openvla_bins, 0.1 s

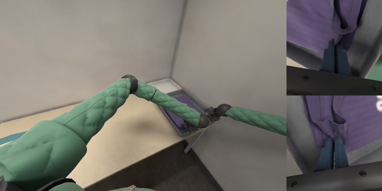R 532 189 848, -16 42 89, -36 -87 34, 5. L 328 247 782, -15 42 89, 35 87 -35, 3. Base. Camera 745, -1 -75 -66

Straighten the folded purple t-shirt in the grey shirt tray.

128 129 127 124 130 126 27 128 129 128 123 129 128 42 128 128 128
